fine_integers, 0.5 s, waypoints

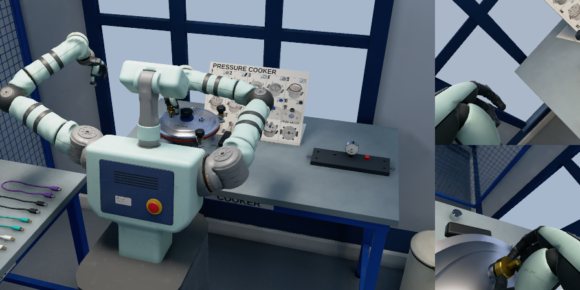R 503 104 1035, 0 0 -100, 68 73 0, 12, tips 14 22 90, 14 57 92, 5 37 62. L 475 380 1141, -1 0 -100, -100 0 1, 37, tips 13 -5 95, 13 -73 96, 6 -36 62. Base. Camera -1067 -563 1924, 82 25 -52, 29 -96 -1
50257,10374,103504,11454,29209,-33,1186,1393,2225,9031,1413,5691,9218,545,3651,6210,47478,37991,114114,22203,-22119,-102,3732,1288,-484,9531,1304,-7306,9609,564,-3646,6233,0,0,0

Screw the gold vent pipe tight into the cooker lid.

50233,10523,103447,8949,30130,66,0,1420,2825,8860,1519,4900,8872,545,3665,6009,47418,38063,114111,22203,-22117,-93,3725,1312,-423,9575,1300,-7309,9603,565,-3654,6174,-7,-2,-1
